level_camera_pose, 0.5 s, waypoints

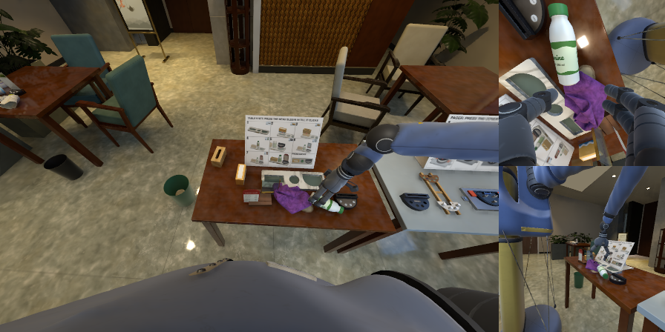R 317 700 361, -21 98 4, -58 -10 -81, 81, tips 0 -54 177, 15 49 178, -15 49 178. Base. Camera 1588, 0 80 60, 100 1 0
R579675340479598504442490419081t500500500i500500500m500500500 B500500500

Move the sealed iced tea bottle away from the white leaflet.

R602682337443577530453500412074t500505500i500498500m500498500
